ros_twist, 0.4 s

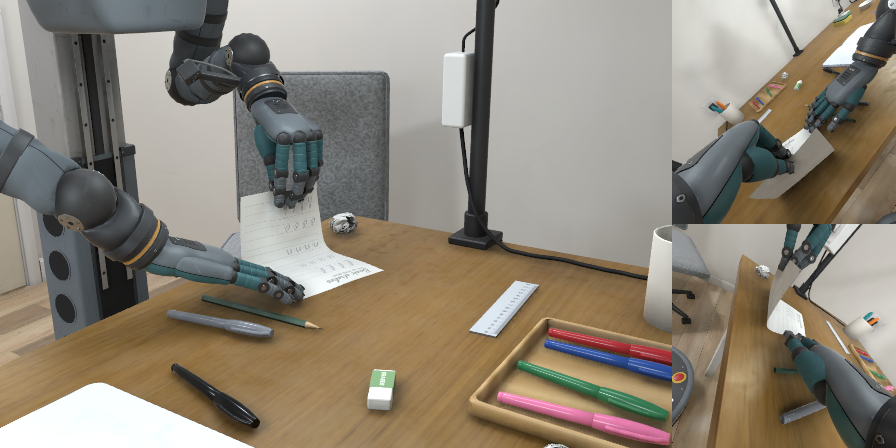R 320 -154 716, 6 12 -99, 48 87 13, 30, tips 55 104 74, 27 145 96, 4 154 102, -17 144 97, -40 123 85. L 288 21 831, 10 -12 -99, -93 34 -14, 0, tips 16 -41 126, 23 -52 126, 4 -52 128, -13 -47 122, -27 -49 110. Camera 869 -703 1085, -54 79 -30, 83 56 -2

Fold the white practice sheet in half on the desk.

right_twist: {linear: {x: 0.001, y: -0.001, z: -0.001}, angular: {x: 0.00, y: 0.00, z: 0.00}}
right_gripper: {position: 0.028}
right_thumb: {thumb_x: 0.000, thumb_y: 0.000, thumb_z: 0.000}
right_index: {index_x: 0.000, index_y: 0.000, index_z: 0.000}
right_middle: {middle_x: 0.000, middle_y: -0.002, middle_z: -0.001}
right_ring: {ring_x: 0.000, ring_y: 0.000, ring_z: 0.000}
right_little: {little_x: 0.000, little_y: 0.000, little_z: 0.000}
left_twist: {linear: {x: 0.016, y: -0.003, z: 0.003}, angular: {x: 0.08, y: 0.12, z: 0.00}}
left_gripper: {position: 0.000}
left_thumb: {thumb_x: 0.000, thumb_y: 0.000, thumb_z: 0.000}
left_index: {index_x: 0.000, index_y: 0.000, index_z: 0.000}
left_middle: {middle_x: 0.000, middle_y: 0.000, middle_z: 0.000}
left_ring: {ring_x: 0.000, ring_y: 0.000, ring_z: 0.000}
left_little: {little_x: 0.000, little_y: 0.000, little_z: 0.000}
